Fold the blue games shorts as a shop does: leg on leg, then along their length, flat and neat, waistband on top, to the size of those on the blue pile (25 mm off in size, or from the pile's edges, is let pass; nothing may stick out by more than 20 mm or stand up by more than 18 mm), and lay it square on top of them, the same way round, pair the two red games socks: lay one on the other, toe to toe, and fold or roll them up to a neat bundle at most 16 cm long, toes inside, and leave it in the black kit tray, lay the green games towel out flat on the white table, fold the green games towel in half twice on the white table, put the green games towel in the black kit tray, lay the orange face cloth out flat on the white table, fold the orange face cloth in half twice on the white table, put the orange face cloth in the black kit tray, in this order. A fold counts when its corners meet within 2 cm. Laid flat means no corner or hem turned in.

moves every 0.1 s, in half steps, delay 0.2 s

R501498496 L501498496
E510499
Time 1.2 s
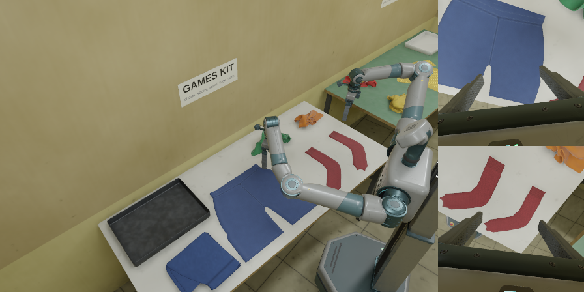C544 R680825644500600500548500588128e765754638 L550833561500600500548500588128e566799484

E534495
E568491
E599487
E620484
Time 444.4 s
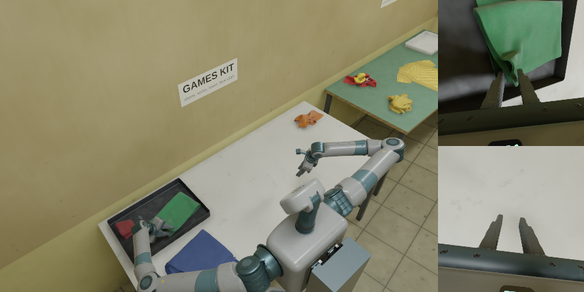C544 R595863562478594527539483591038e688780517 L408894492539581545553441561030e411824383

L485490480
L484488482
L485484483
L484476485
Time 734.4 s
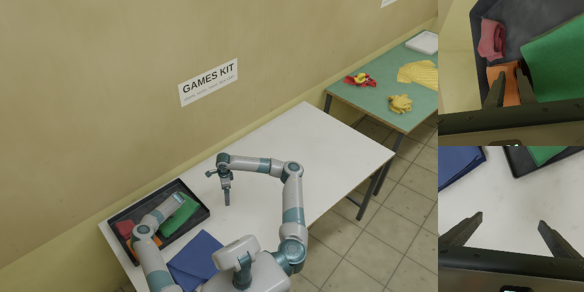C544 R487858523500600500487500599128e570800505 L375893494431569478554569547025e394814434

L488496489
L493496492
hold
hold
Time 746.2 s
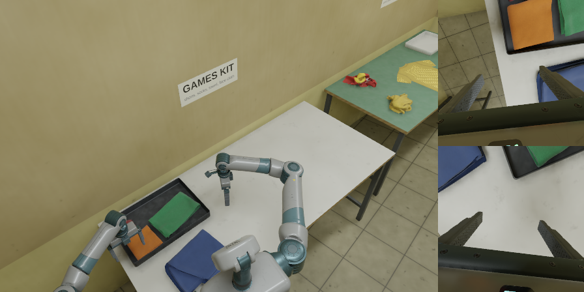C544 R487858523500600500487500599128e570800505 L370853438499600500580501560128e341796361

L494496453
L499498474
hold
hold
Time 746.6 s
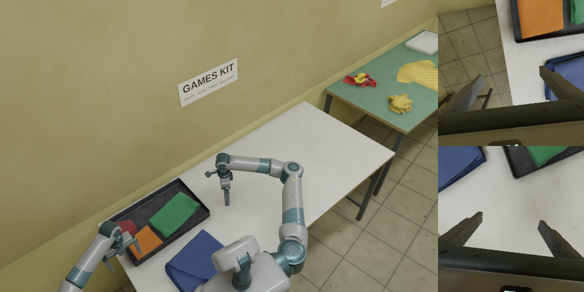C544 R486858522500600500487500599128e570800505 L368853427500600500579500561128e340796348

hold
hold
hold
hold
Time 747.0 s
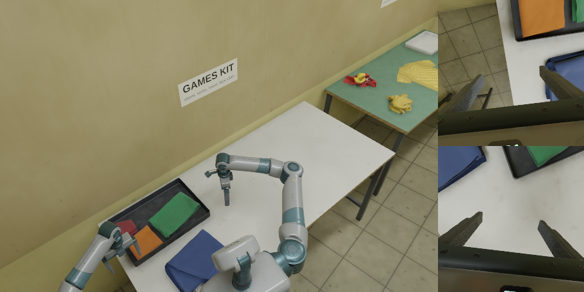C544 R486858523500600500487500599128e569800505 L368853427500600500579500561128e340797347

L501498498
hold
hold
hold
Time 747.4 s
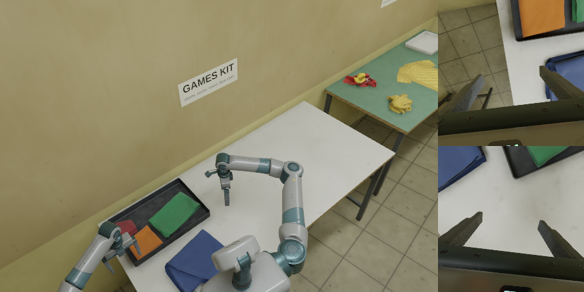C544 R486858523500600500487500599128e569800505 L368853427500600500579500561128e340796347

done
